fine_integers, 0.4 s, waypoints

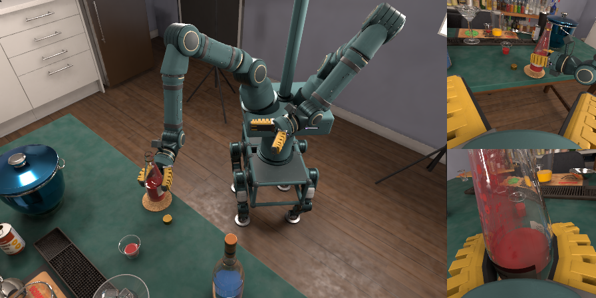R 536 -550 86, 94 -30 -16, -31 -95 0, 54. L 471 -202 210, 40 -90 -17, -91 -41 0, 87. Camera 1189 -386 869, -71 7 -70, 8 100 2
53561,-55049,8566,22262,-3483,18847,5441,47104,-20211,20988,16664,-10769,13966,8696

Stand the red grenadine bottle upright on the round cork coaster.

53573,-55038,7966,22256,-3459,18838,4455,47073,-20224,21039,16564,-10923,13939,8702
